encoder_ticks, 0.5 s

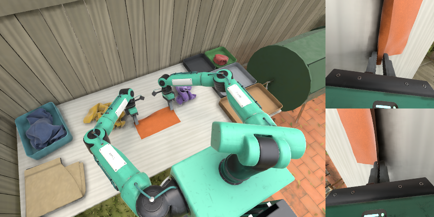R joints 80 16 -109 60 115 -90 -49, 601 -112 26, -54 0 -84, 84 -1 -54, 2. L joints 73 21 -93 61 101 -99 -49, 603 150 28, -54 0 -84, -84 0 54, 15. Torso joints 665. Base. Camera 47 252 1067, 47 -25 -85, -44 -90 2
2963,2225,804,2728,3357,1021,1490,2,2875,2286,990,2745,3197,924,1487,15,665,0,0,2048

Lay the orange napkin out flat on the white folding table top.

2947,2197,806,2664,3364,993,1459,4,2869,2261,989,2690,3201,907,1460,8,665,0,0,2048
